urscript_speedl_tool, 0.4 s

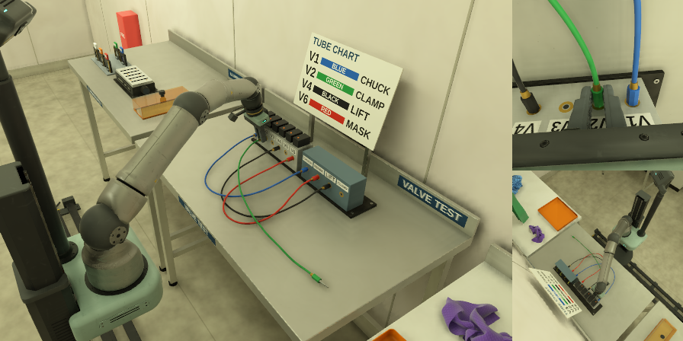R 18 839 1430, 21 97 13, -54 0 84, 13. Base. Camera 907, 0 57 82, 100 0 0

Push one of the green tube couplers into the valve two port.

speedl(in_tool([-0.023, -0.001, 0.007, 0.00, 0.00, 0.00]), a=5)
rq_move(255)
set_base([0.000, 0.000, 0.000])
